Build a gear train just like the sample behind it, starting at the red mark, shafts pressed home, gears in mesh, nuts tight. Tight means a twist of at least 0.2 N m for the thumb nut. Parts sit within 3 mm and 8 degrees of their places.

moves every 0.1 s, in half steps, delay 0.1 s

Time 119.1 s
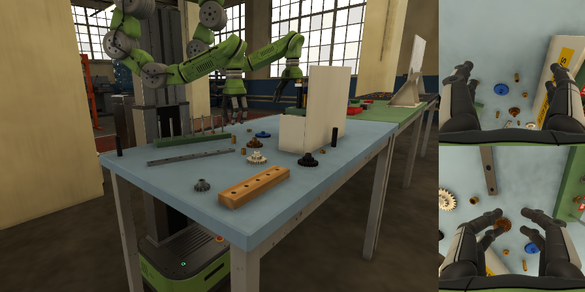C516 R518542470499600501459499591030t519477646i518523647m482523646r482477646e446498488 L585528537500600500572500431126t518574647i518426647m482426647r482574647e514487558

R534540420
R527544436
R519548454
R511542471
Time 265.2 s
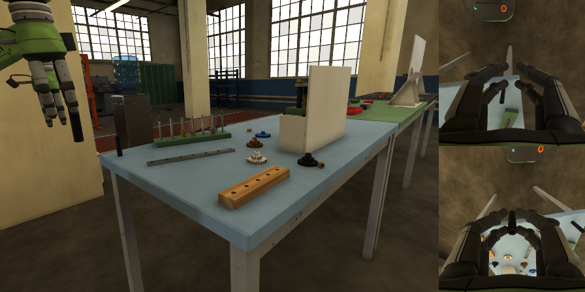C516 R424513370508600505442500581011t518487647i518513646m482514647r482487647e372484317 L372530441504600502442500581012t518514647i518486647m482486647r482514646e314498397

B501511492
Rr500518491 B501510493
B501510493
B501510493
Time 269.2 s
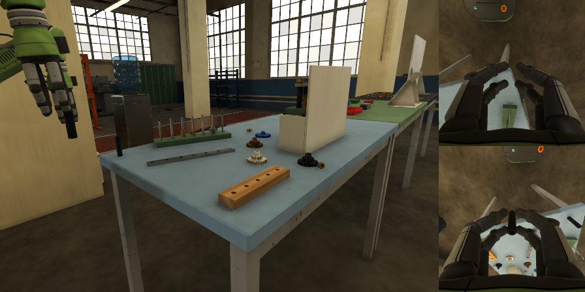C516 R416513379508600504452500588011t518487647i518513646m482514646r482486647e357484332 L373530455504600502452500588012t518514647i518486647m482486647r482514646e309498419

B501505497
B501506496
B501507495
B501508494
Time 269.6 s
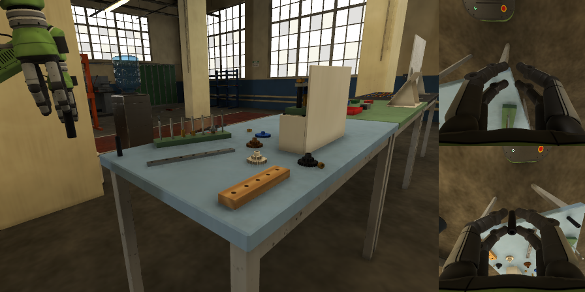C516 R415513380508600504454500589011t518487647i518513646m482514646r482486647e356484334 L373530457504600502453500589012t518514647i518486647m482486647r482514646e309498421

B502509493
B502510493
B502510493
B501510493
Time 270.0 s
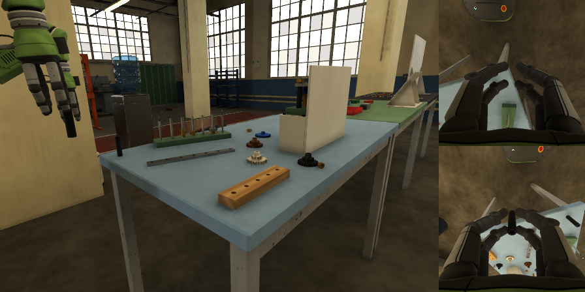C516 R414513382508600504455500589011t518487647i518513646m482514646r482486647e354484337 L373530460504600502455500589012t518514647i518486647m482486647r482514646e309498425

B501510493
B501510493
B502509494
B502508494
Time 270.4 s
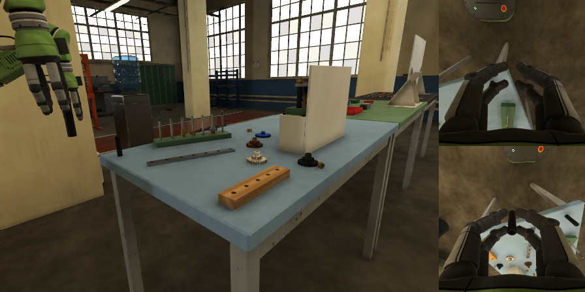C516 R413513384508600504457500590011t518487647i518513646m482514646r482486647e352484340 L373530463504600502457500590012t518514647i518486647m482486647r482514646e309498429

B501508495
Rm500482492 B501507496
B501505497
hold
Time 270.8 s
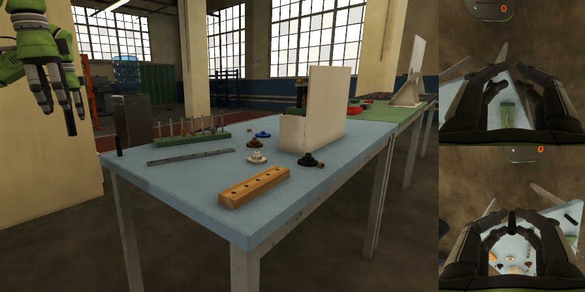C516 R412513386508600504458500591011t518487647i518513646m482514646r482486647e351484343 L374530465504600502458500591012t518514647i518486647m482486647r482514646e309498432

B500501499
hold
B500502498
B500503498
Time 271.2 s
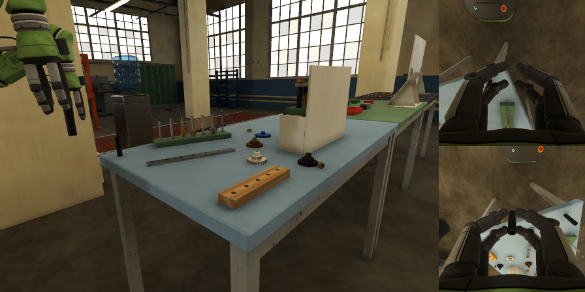C516 R412513385508600504459500591011t518487647i518513646m482514646r482486647e350484343 L374530465504600502459500591012t518514647i518486647m482486647r482514646e308498433

B501505497
B501506496
B501507495
B501508494
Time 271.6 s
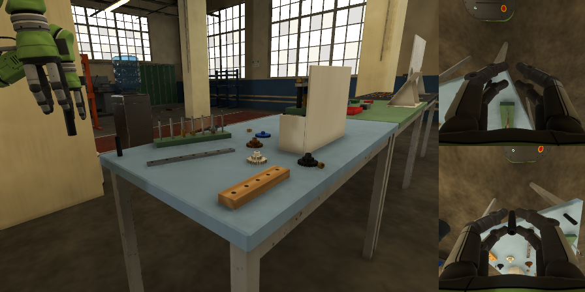C516 R411513386508600504460500591011t518487647i518513646m482514646r482486647e349484345 L374530466504600502460500591012t518514647i518486647m482486647r482514646e308498435

B502509494
B502510493
B501510493
B501510493
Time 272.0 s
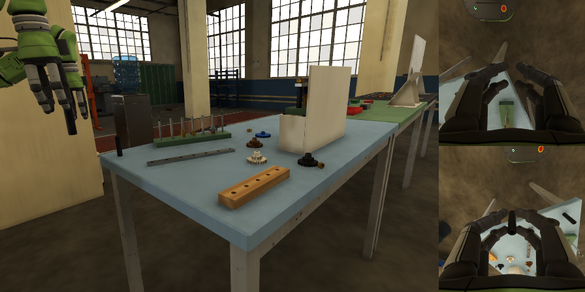C516 R411513388509600503461500592011t518487647i518513646m482514646r482486647e347484348 L375530469504600502461500592012t518514647i518486647m482486647r482514646e308498439

Rr500518491 B502510493
B502510493
B501510493
Rr500518492 B501509494
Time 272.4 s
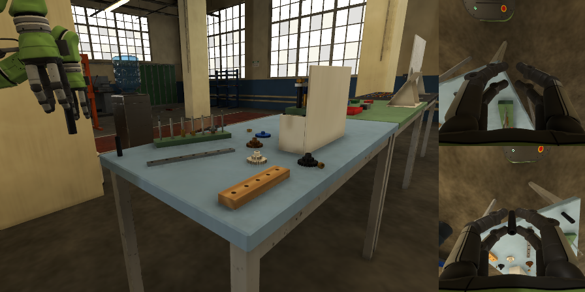C516 R409513391509600503464500593011t518487647i518513646m482514646r482486646e345484352 L375530472504600501463500593012t518514647i518486647m482486647r482514646e308498443

B501508494
B501507495
B501505496
B501504498
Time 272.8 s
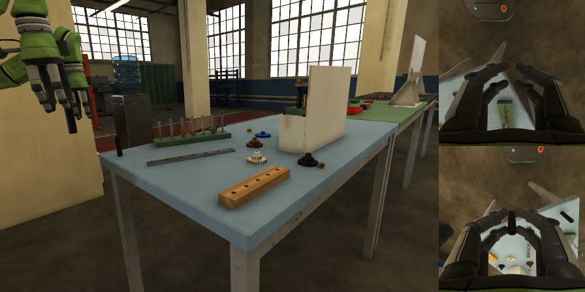C516 R408513392509600503465500594011t518487647i518513646m482514646r482486646e344484354 L376530474504600501465500594012t518514647i518486647m482486647r482514646e308498446

B501503499
hold
B500501499
B500502498
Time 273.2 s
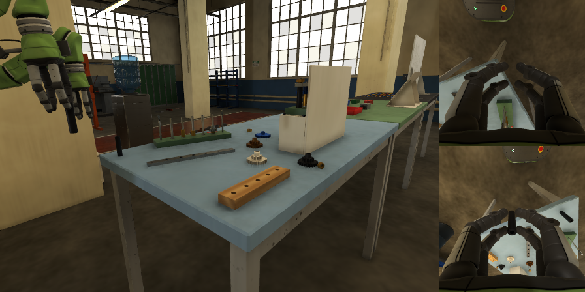C516 R409513393509600503465500594011t518487647i518513646m482514646r482486646e344484355 L376530475504600501465500594012t518514647i518486647m482486647r482514646e308498447

Rr500518493 B500503497
B501504497
B501506496
B501508495
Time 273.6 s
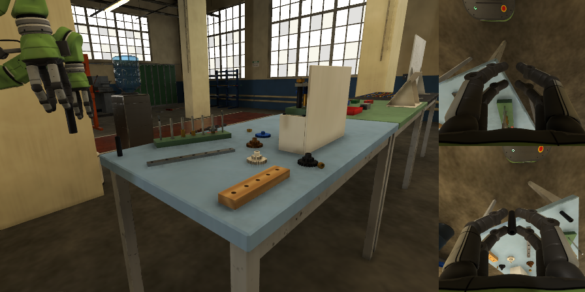C516 R408513393509600503466500594011t518487647i518513646m482514646r482486647e343484356 L376529475504600501466500594012t518514647i518486647m482486647r482514646e309498449

B501509494
Rm500481493 B502510493
B502510493
Rr500519492 B501510493
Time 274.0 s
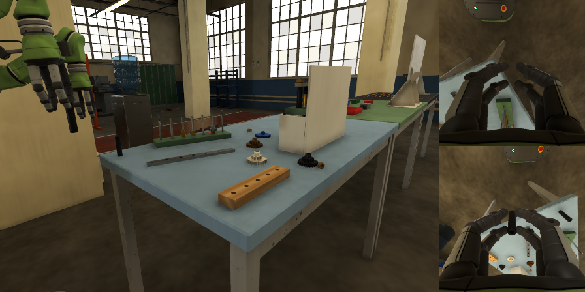C516 R407513395509600503468500595011t518487647i518513646m482514647r482486647e342484360 L377530478504600501468500595012t518514647i518486647m482486647r482514646e309498453

B501510493
Rm500482492 B502510493
B502509493
B501509494
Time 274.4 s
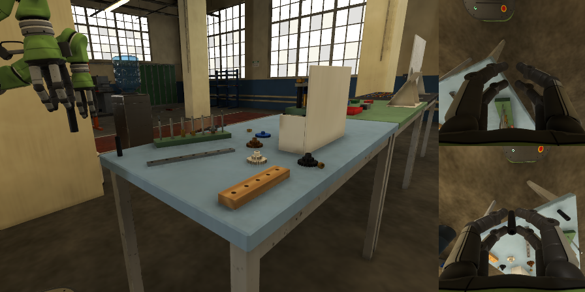C516 R406513398509600503470500595011t518487647i518513646m482513647r482486647e340484363 L378530481504600501470500595012t518514647i518486647m482486647r482514646e309498457

Rm500482491 B501508494
B501507495
B501506496
B501505497
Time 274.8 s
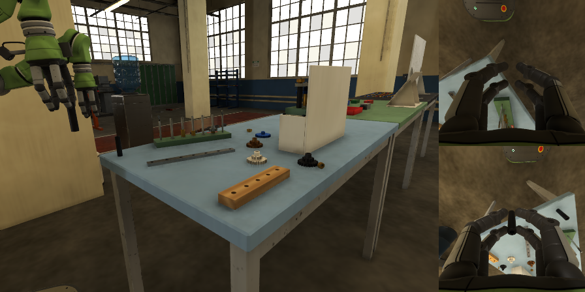C516 R406513399509600502471500596011t518487647i518513646m482513647r482486647e339484366 L379530483504600501471500596012t518514647i518486647m482486647r482514646e309498460

hold
hold
B500501499
B500502498
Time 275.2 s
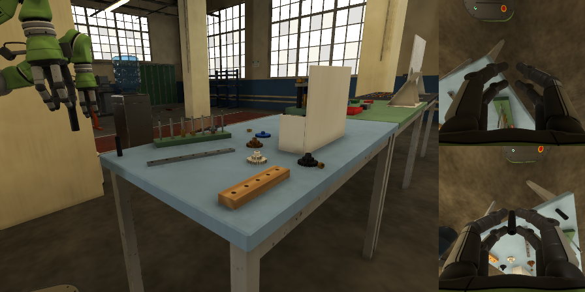C516 R406513400509600502472500596011t518487647i518513646m482513647r482486647e339484366 L379530484504600501472500596012t518514647i518486647m482486647r482514646e310498461

B500504497
Rr500519491 B501505497
B501506496
Rm500483491 B501507495
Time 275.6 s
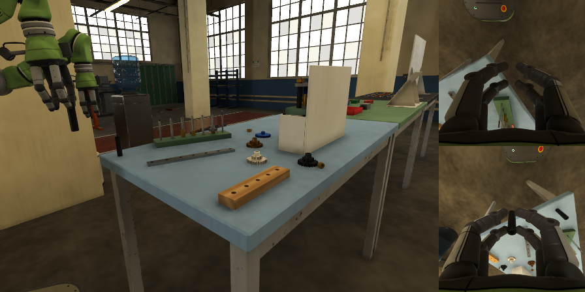C516 R405513400509600502473500596011t518487647i518513646m482513647r482486647e338484368 L379529485504600501472500596012t518514647i518486647m482486647r482514646e310498463

B501509494
B502510494
B502510493
Rr500519492 B502510493
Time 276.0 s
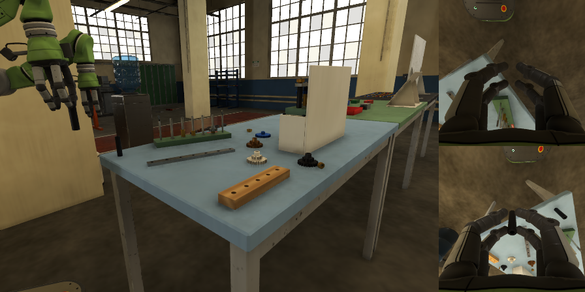C516 R404513403509600502474500597011t518487647i518513646m482514646r482487646e337484371 L380530487504600501474500597012t518514647i518486647m482486647r482514646e310498467

Rm500482493 B501510493
B501510493
B501509493
B502509494
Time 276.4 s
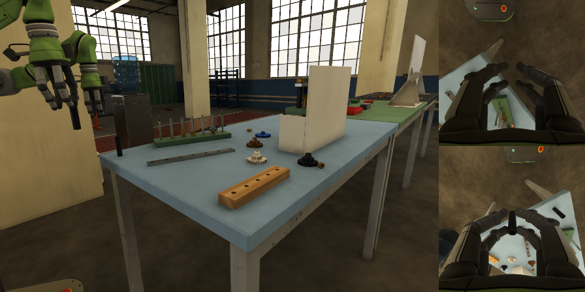C516 R404513405509600502476500597011t518487647i518513646m482514646r482487646e335484375 L381530490504600501476500597012t518514647i518486647m482486647r482514646e311498471

B502508494
Rr500518492 B501507495
Rm500481492 B501506496
B501505497
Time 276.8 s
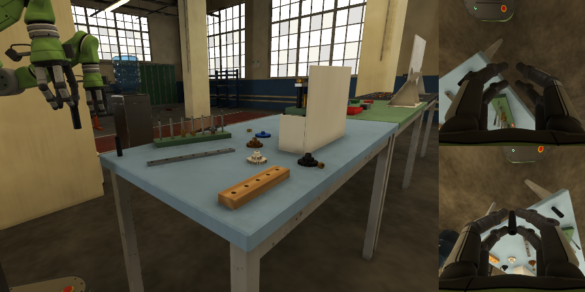C516 R403513407509600502478500598011t518487647i518513646m482514646r482487646e334484378 L382530492504600501478500598012t518514647i518486647m482486647r482514646e311498474

B500503498
hold
B500501499
Rm500480492
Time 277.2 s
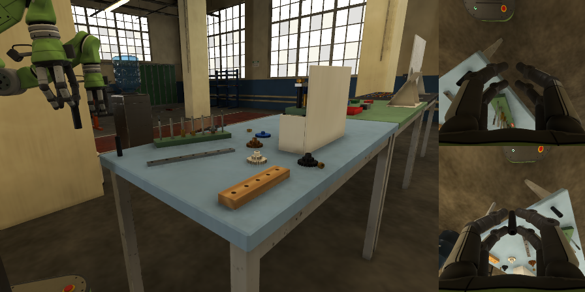C516 R403513407509600502479500598011t518487647i518513646m482514646r482487646e334484378 L382530493505600501478500598012t518514647i518486647m482486647r482514646e311498475

B501503498
Rr500517493 B501505497
B501507495
B501507495
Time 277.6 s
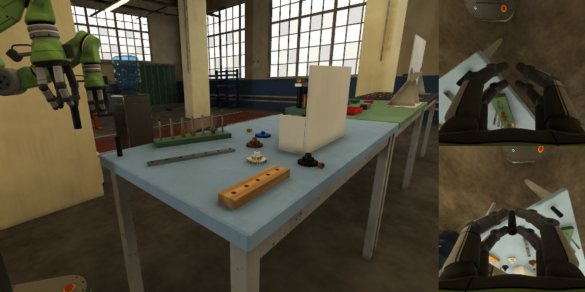C516 R403513408509600502479500598011t518487647i518513646m482514647r482487647e333484380 L383530494504600501479500598012t518514647i518486647m482486647r482514646e312498477

B501508494
B501509494
B502510493
B502510493
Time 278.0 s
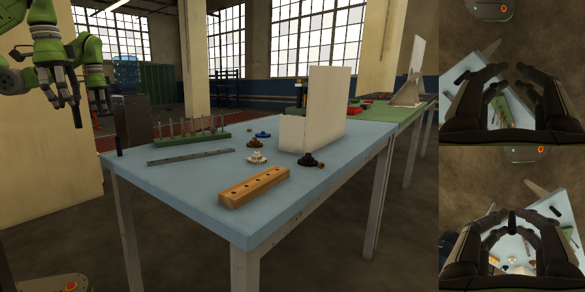C516 R402513410509600502481500598011t518487647i518513646m482514647r482486647e332484383 L383530496505600501481500598012t518514647i518486647m482486647r482514646e313498480

Rr500518492 B502510493
B501510493
B501510493
B501510493
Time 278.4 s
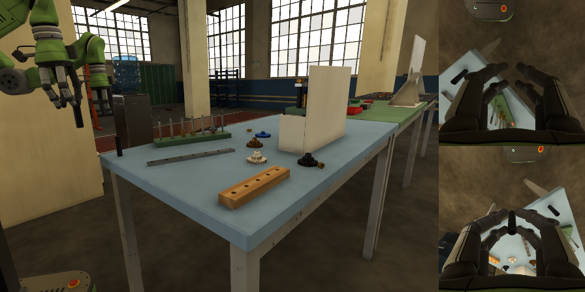C516 R402513413509600501483500599011t518487647i518513646m482514647r482486647e331484387 L385530499504600500483500599012t518514647i518486647m482486647r482514646e313498484

B502509494
B502508495
B501506495
B501505496
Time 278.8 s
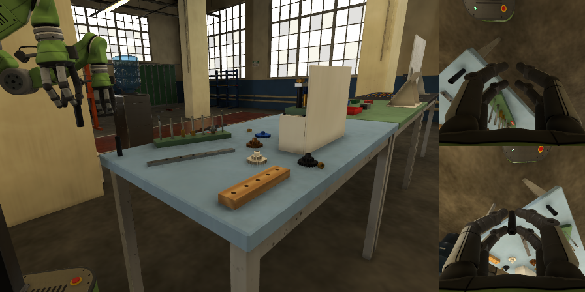C516 R401513414509600501485500599011t518487647i518513646m482514647r482486647e330484390 L386530501505600500485500599012t518514647i518486647m482486647r482514646e314498488

B501504497
L497498498 B500503498
hold
hold
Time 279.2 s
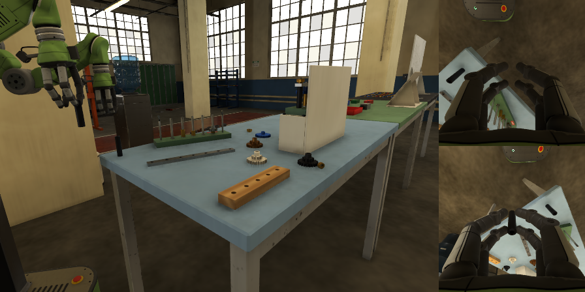C516 R401513415509600501486500599011t518487647i518513646m482514647r482486647e330484391 L386530502504600500486500599012t518514647i518486647m482486647r482514646e314498489

B500502499
B501504497
B501505496
B501506496
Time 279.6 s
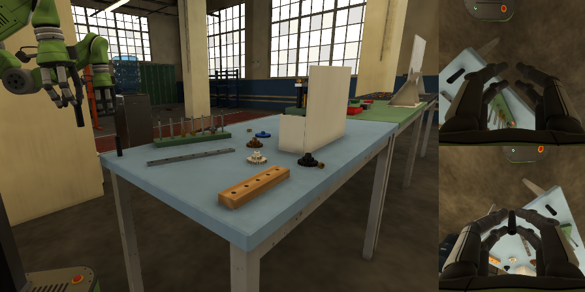C516 R401513415509600501486500599011t518487647i518513646m482514647r482486647e330484392 L387529502505600500486500599012t518514647i518486647m482486647r482514646e315498490

B501508495
B502509494
B502510493
B501510493
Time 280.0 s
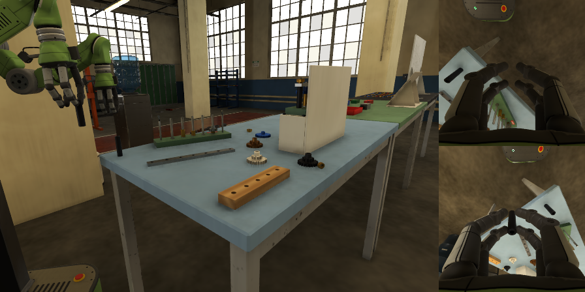C516 R400513417509600501488500599011t518487647i518513646m482514647r482486647e329484396 L388530505505600500488500599012t518514647i518486647m482486647r482514646e316498494

B501510493
B502510493
Rr500518491 B502510493
B501510493
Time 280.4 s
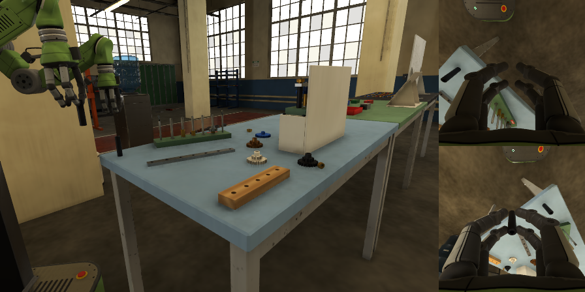C516 R400513420509600501490500599011t518487647i518513646m482514647r482486647e328484400 L389530507505600500490500599012t518514647i518486647m482486647r482514646e317498498

B501509494
B501508495
B501507495
B501506496
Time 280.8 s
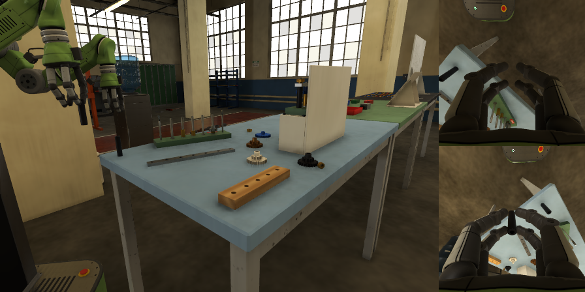C516 R400513422509600501492500600011t518487647i518513646m482514647r482486646e327484403 L390530510505600500492500600012t518514647i518486647m482486647r482514646e318498501

B501504497
Rr500518492
B500501499
B500501499
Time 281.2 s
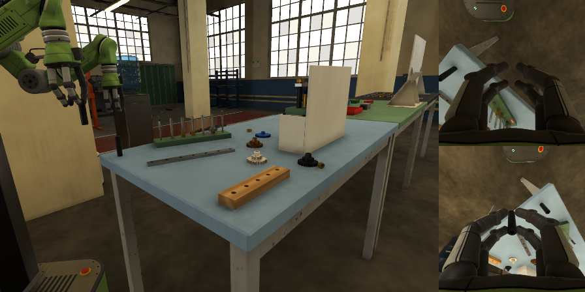C516 R400513423509600500492500600011t518487647i518513646m482514647r482486646e327484404 L391530511505600500492500600012t518514647i518486647m482486647r482514646e318498502

Rm500481491 B501502498
B501504498
B501505497
B501506496
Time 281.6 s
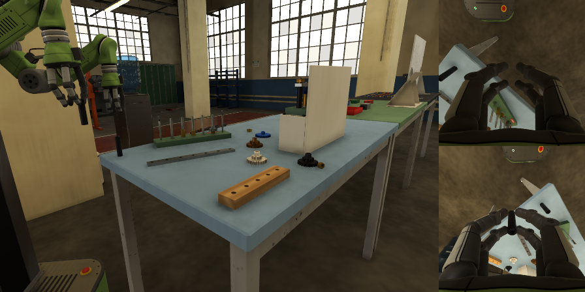C516 R400513423509600501493500600011t518487647i518513646m482514646r482486646e327484405 L391529511505600500493500600012t518514647i518486647m482486647r482514646e319498504

B501508494
B501509494
B501509494
Rr500518493 B502510493
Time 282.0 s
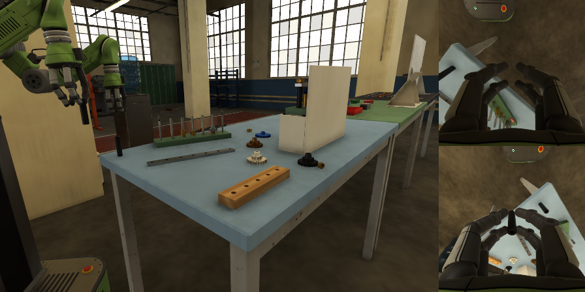C516 R399513425509600500495500600011t518487647i518513646m482513646r482486646e326484408 L393530513505600500495500600012t518514647i518486647m482486647r482514646e320498507

B502510492
B502510493
B501510493
Rm500482492 B501510493
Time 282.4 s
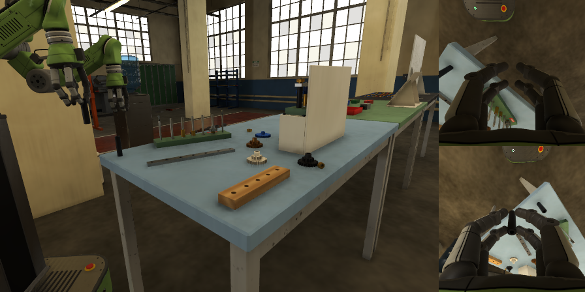C516 R399513427509600500497500600011t518487647i518513646m482513646r482486647e326484412 L394530516505600500497500600012t518514647i518486647m482486647r482514646e321498511

B501509494
Rr500519492 B501508495
B501507495
B501506496
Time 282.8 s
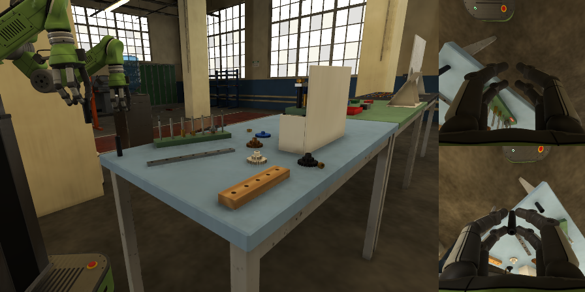C516 R399513430509600500499500600011t518487647i518513646m482513646r482486647e325484415 L395530518505600500499500600012t518514647i518486647m482486647r482514646e323498514

B501504497
B501503498
hold
hold
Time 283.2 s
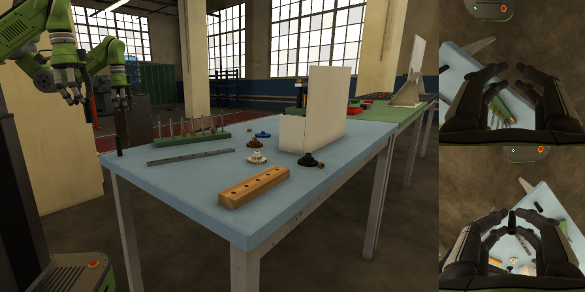C516 R399513431509600500499500600011t518487647i518513646m482513646r482486647e325484417 L396530519505600500499500600012t518514647i518486647m482486647r482514646e323498516

B500501499
B500503497
B501505496
Rm500483493r500520491 B501507496
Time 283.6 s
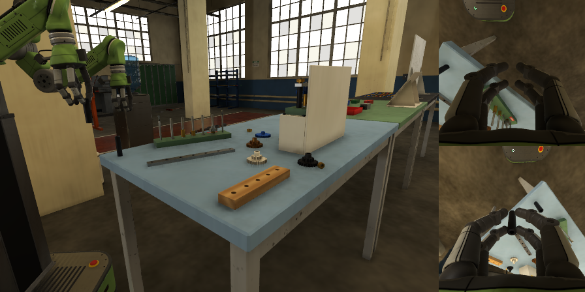C516 R398513431509600500500500600011t518487647i518513646m482513646r482486647e325484418 L397529519505600500500500600012t518514647i518486647m482486647r482514646e324498517

B501508495
B501509494
B502509493
B502509493
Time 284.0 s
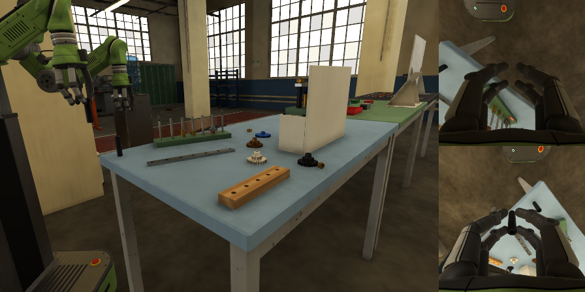C516 R398513433509600500502500600011t518487647i518513646m482514647r482486647e325484421 L398530521505600500502500600012t518514647i518486647m482486647r482514646e325498520

B502510493
B501511493
B501510493
B501509493
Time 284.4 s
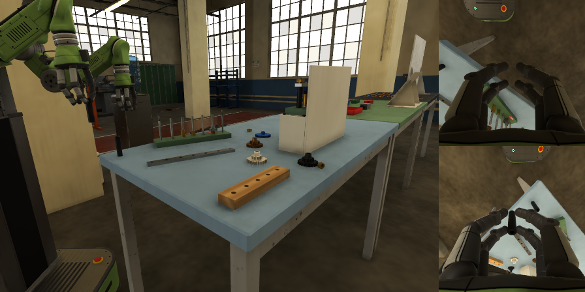C516 R398513435509600500504500600011t518487647i518513646m482514647r482486647e324484425 L400530523504600500504500600012t518514647i518486647m482486647r482514646e327498524

B502509494
B502509494
B501507495
B501506496
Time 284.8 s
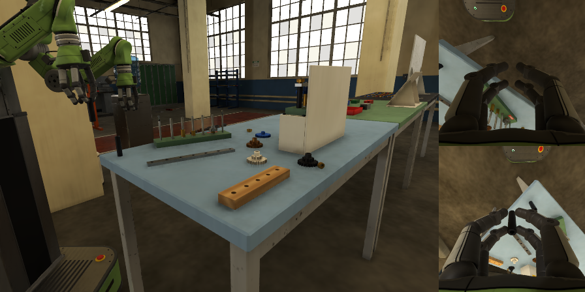C516 R398513438509600499506500600011t518487647i518513646m482514647r482486647e324484428 L402530526504600499506500600012t518514647i518486647m482486647r482514646e328498527

B501505497
hold
hold
hold
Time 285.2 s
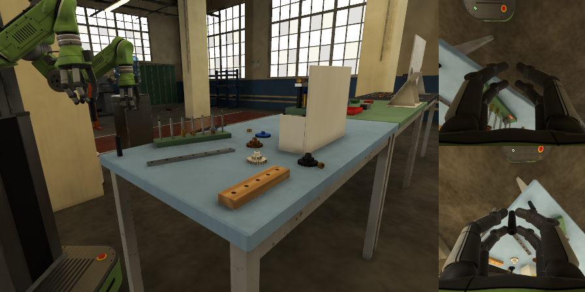C516 R399513438509600499506500600011t518487647i518513646m482514647r482486647e324484429 L402530527504600499506500600012t518514647i518486647m482486647r482514646e329498528

B500501499
hold
B500502499
B500502499
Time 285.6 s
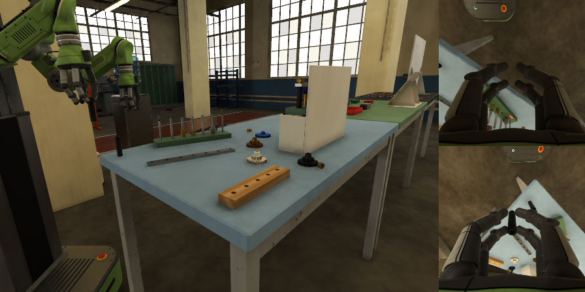C516 R398513438509600499506500600011t518487647i518513646m482514647r482486647e324484430 L402530526505600499506500600012t518514647i518486647m482486647r482514646e329498529

B500503498
B501503498
B501503497
Rm500482492 B501504497
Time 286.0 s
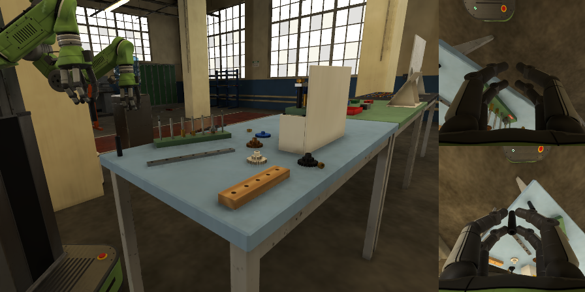C516 R398513439509600499507500600011t518487647i518513646m482514647r482486647e324484431 L403530527505600499507500600012t518514647i518486647m482486647r482514646e330498530

B500504497
B500505497
B501505497
B501506496
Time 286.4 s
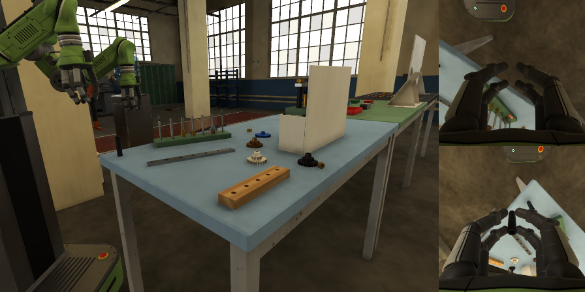C516 R398513440509600499508500600011t518487647i518513646m482514647r482486647e324484433 L403530528504600499508500600012t518514647i518486647m482486647r482514646e331498532

B501506496
B501507495
B501507495
B501507495
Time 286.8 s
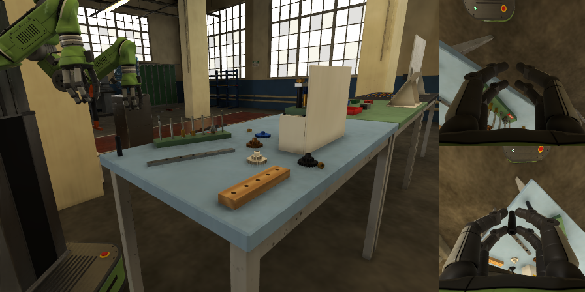C516 R398513441509600499509500600011t518487647i518513646m482514647r482486647e324484435 L405530529504600499509500600012t518514647i518486647m482486647r482514646e332498534

B501508495
B501509494
B502509493
B502509493
